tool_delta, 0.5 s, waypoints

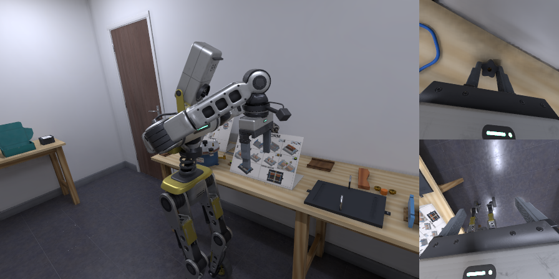R 115 262 578, 0 100 0, -63 0 -77, 110. L 446 680 1566, 10 97 22, 90 0 -44, 33. Base. Camera 699, -3 33 94, 100 9 0

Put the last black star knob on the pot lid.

R500500500 L504498420500500500490 B500500500
